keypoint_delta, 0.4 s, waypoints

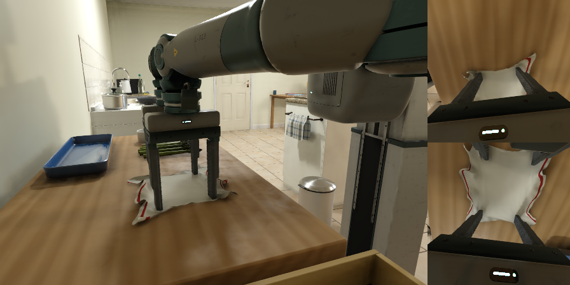R -102 222 593, 0 100 0, -94 0 -34, 92. L -57 222 454, 0 100 0, -92 0 -39, 97. Base. Camera 235, 0 24 97, 100 2 0

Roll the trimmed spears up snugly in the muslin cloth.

R500505501504500502495500500 L501505495497501497506500499 B500500500
